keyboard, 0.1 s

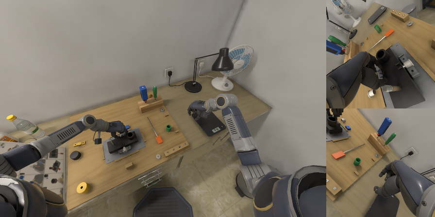R 183 574 420, -1 100 -1, -67 0 74, 19, tips 15 23 125, 15 71 126, 6 43 74, -10 40 66, -21 39 59. L -264 687 348, 0 100 0, -90 0 -44, 20, tips 15 -23 124, 15 -71 125, 6 -43 74, -10 -40 66, -22 -39 60. Base. Head -2 50. Camera 758, 0 77 64, 100 0 0

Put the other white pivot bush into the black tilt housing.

R> x1 L> a3 r4 w2 x4 thumb 1 -2 0 index 1 3 0 middle 0 0 -2 little 0 0 -2
